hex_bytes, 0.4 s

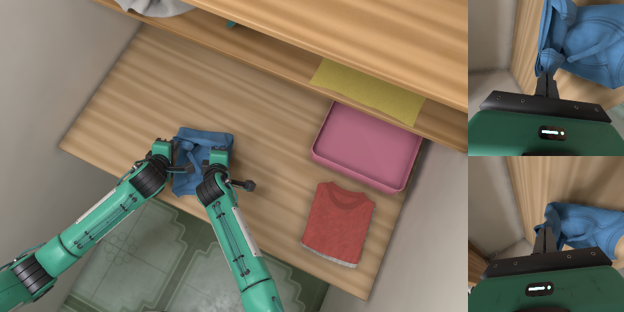R -66 1123 446, 4 67 74, -9 74 -66, 2. L -204 1123 470, 18 67 72, -10 74 -67, 2. Base. Camera 1265, -2 93 36, 100 2 0

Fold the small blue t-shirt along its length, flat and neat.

7EEA317DA8A97ED7E0FC681EA377F08A77FE80CFA7800800800
